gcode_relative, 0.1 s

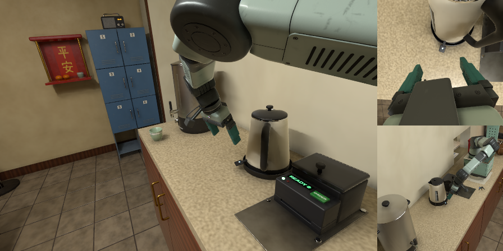R 577 -13 164, 7 -41 -91, -99 -17 0, 94. Camera 59 328 450, 87 -35 -36, -41 -91 -10

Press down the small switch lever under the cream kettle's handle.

G91 G1 X-0.6 Y0.5 Z1.1
